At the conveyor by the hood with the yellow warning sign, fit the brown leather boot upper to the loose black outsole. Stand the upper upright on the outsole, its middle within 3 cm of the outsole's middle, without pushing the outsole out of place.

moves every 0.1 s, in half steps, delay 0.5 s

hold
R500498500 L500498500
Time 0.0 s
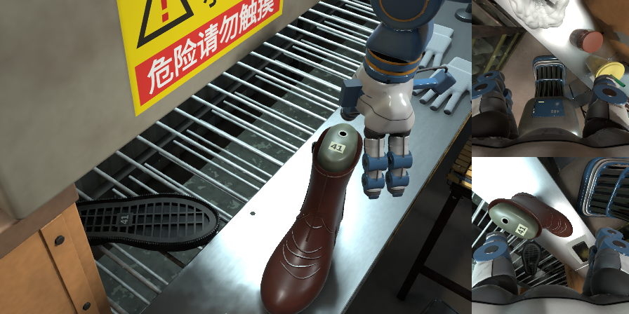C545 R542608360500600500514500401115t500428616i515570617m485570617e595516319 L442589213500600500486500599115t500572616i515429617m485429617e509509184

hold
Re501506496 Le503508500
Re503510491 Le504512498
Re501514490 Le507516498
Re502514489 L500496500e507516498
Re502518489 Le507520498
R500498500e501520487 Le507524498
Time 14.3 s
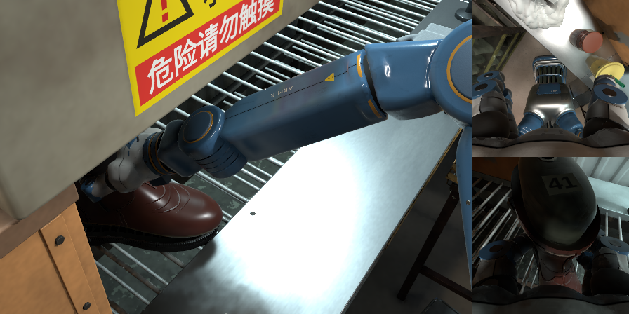C545 R449631371421554530534498594053t500467616i515542617m485543618e556563333 L442589213500600500486500599115t500572616i515429617m485429617e513550186

hold
R503492497
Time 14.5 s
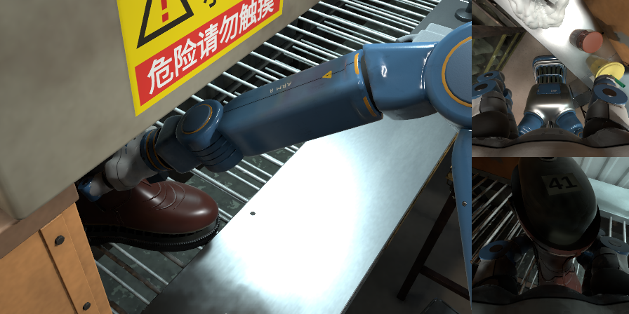C545 R448631371420554527531497595053t500467616i515542617m485543618e556564334 L442589213500600500486500599115t500572616i515429617m485429617e513551186

hold
hold
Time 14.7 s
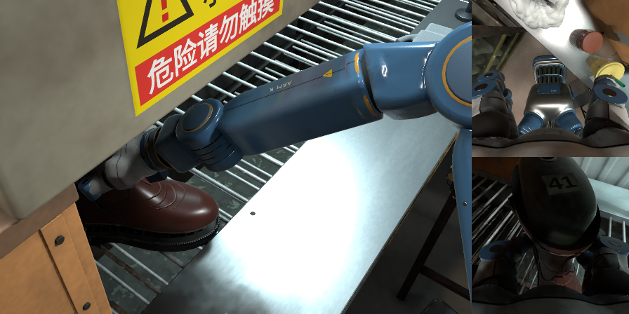C545 R448631371420554527531498595053t500467616i515542617m485543618e556564334 L442589213500600500486500599115t500572616i515429617m485429617e513550186

hold
R501496499
R501502499503498500500
R500506497m503485497
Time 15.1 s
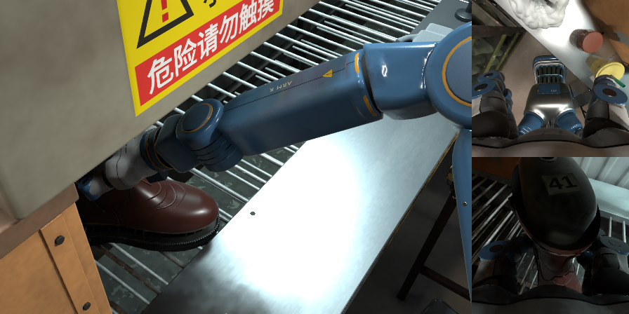C545 R448631371420554527531498595053t500467616i515542617m485543618e556564333 L442589213500600500486500599115t500572616i515429617m485429617e513550186

R500506497
R500504497
R500504497
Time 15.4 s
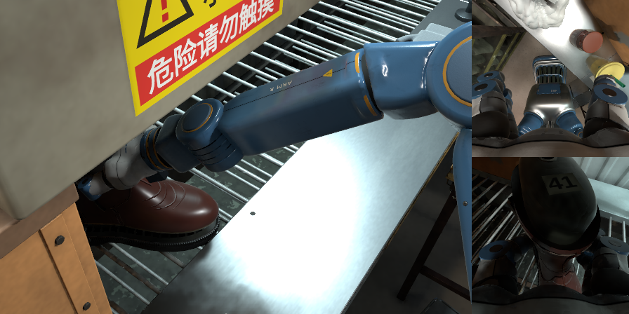C545 R448631371420554527531498595053t500467616i515542617m485543618e556564333 L442589213500600500486500599115t500572616i515429617m485429617e513550186

R501504499
R501506499
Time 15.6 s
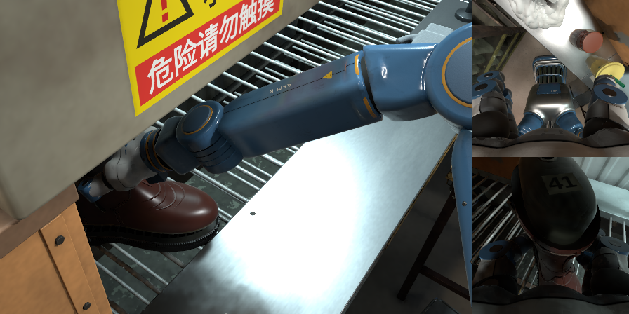C545 R448632371420553527530497595053t500467616i515542617m485543618e556565334 L442589213500600500486500599115t500572616i515429617m485429617e513550186

R503506497
R503506497
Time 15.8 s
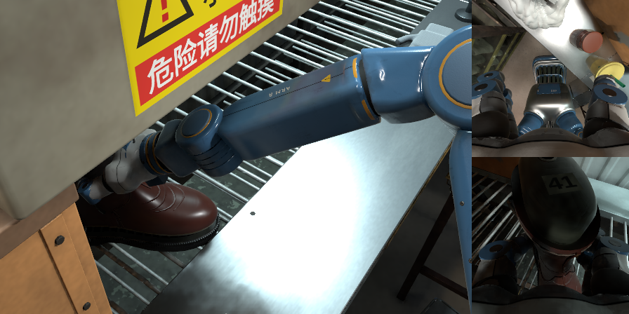C545 R448633371420553527530497595053t500467616i515542617m485543618e556566335 L442589213500600500486500599115t500572616i515429617m485429617e513550186

R501504499
R501504499
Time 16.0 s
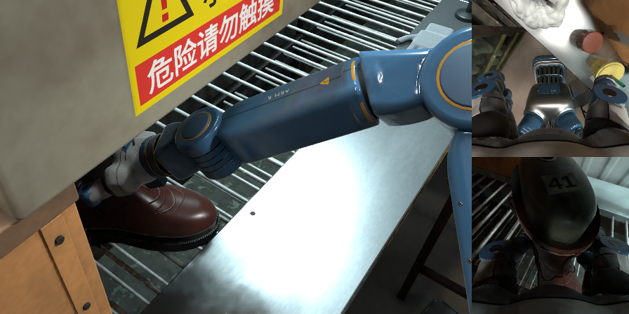C545 R448634370420553527530497595053t500467616i515542617m485543618e556567335 L442589213500600500486500599115t500572616i515429617m485429617e513550186

R504504498501500499500
R504504498
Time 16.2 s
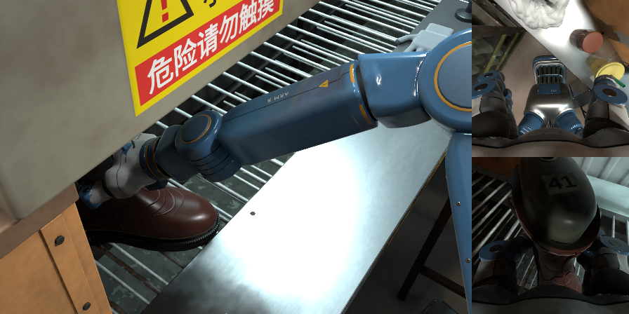C545 R448636371420553527530497595053t500467616i515542617m485543618e556568336 L442589213500600500486500599115t500572616i515429617m485429617e513550186

R504506498
R504508501
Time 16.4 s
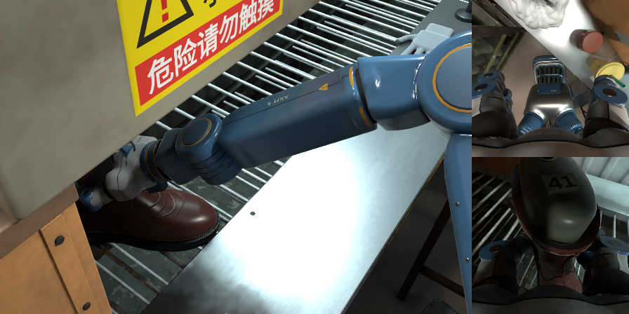C545 R448637370420553527530497595053t500467616i515542617m485543618e556569337 L442589213500600500486500599115t500572616i515429617m485429617e513550186

hold
R501496499
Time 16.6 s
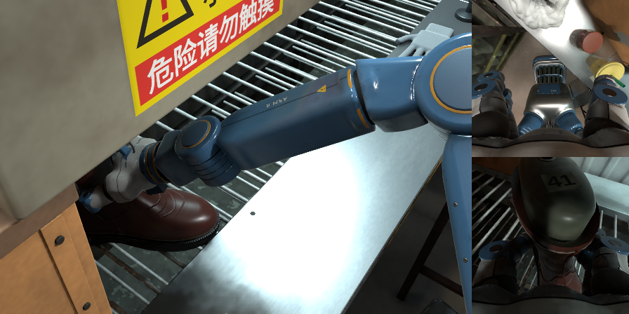C545 R447638370420553527530497595053t500467616i515542617m485544618e556570337 L442589213500600500486500599115t500572616i515429617m485429617e513550186

hold
hold
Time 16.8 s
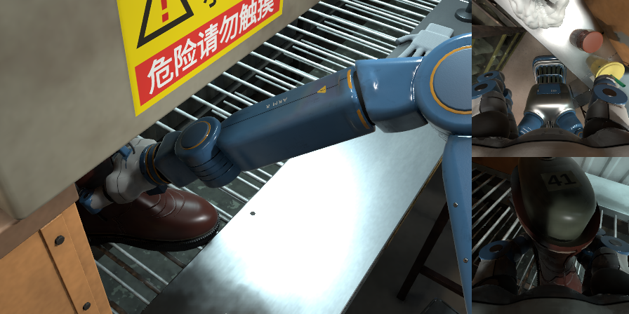C545 R447638370420553527530496595053t500467616i516542617m486544618e556570338 L442589213500600500486500599115t500572616i515429617m485429617e513550186

hold
hold
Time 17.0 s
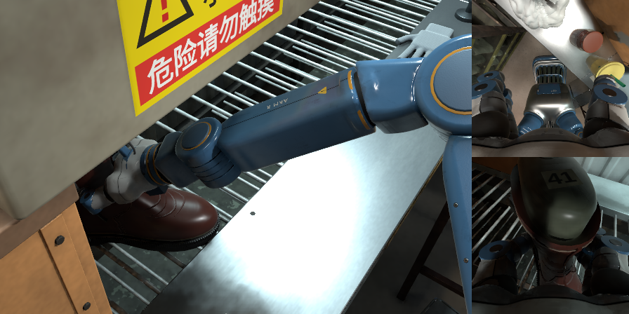C545 R447638370420553527530496595053t500467616i517542617m487543618e556571338 L442589212500600500486500599115t500572616i515429617m485429617e513550186

hold
R501498501t500511496i501489498m500489498
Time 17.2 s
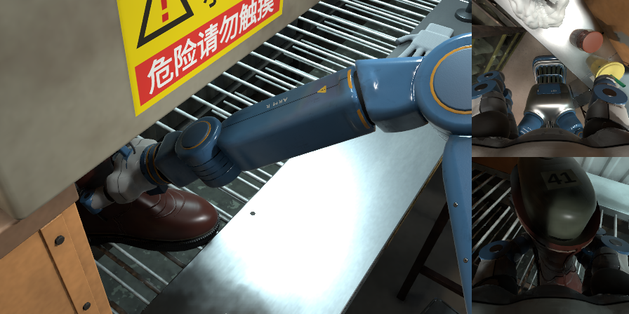C545 R447638370420554527530496595053t500467616i516542617m486544618e556570337 L442589213500600500486500599115t500572616i515429617m485429617e513550186

Rt500503499i500497500m500497500
R503496500t500499500i500501500m500501500
R503496497t500499500i500501500m500501500
R503496497t500498500i500501500m500502500
Rt500498500i501502500m500502500
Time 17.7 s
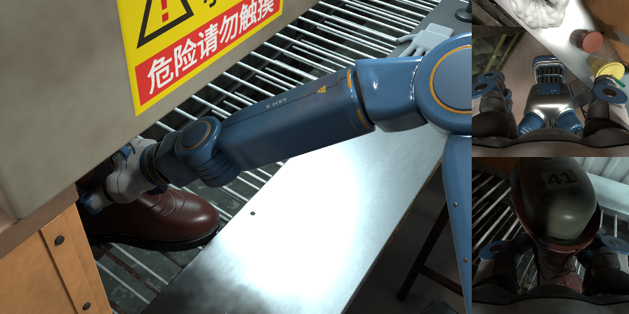C545 R447638370420554527530496595053t500467616i516542617m486544618e556570337 L442589213500600500486500599115t500572616i515429617m485429617e513550186

R504498498t500492500i500506500m500506500
Rt500484500i500512499m500512499
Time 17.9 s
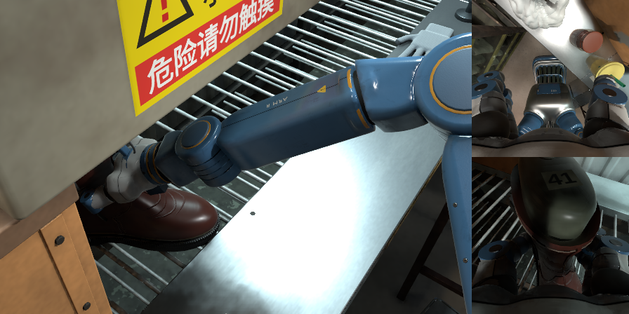C545 R448638371420554527530496595054t500466616i516543618m486544618e556570337 L442589213500600500486500599115t500572616i515429617m485429617e513550186

R503498497t500479500i499517498m499518498
R506494497t500479500i499519498m499518499
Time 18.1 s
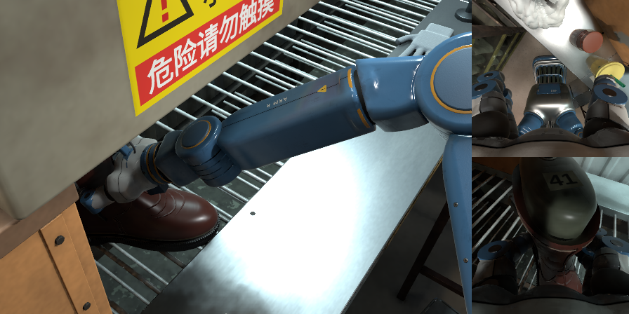C545 R448637370420554527530496595057t500466616i516544618m486546618e556570337 L442589213500600500486500599115t500572616i515429617m485429617e513550186

R525484493499502501500t500484500i499515499m499512500
R550472487499506501500t500488499i500506500
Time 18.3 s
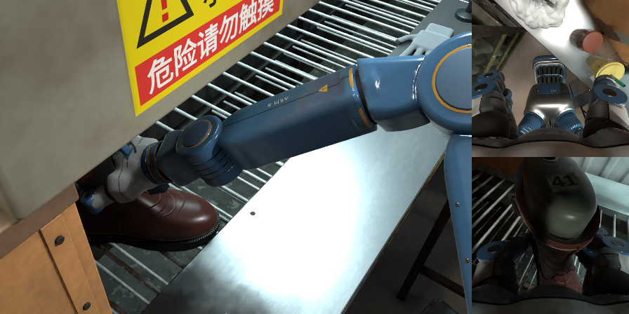C545 R448637370420554527530496595060t500464616i516546618m486547618e556569337 L442589213500600500486500599115t500572616i515429617m485429617e513550186

R571464482500514500500i500500501m499500500
R580458481500524500500i500497501m500497500
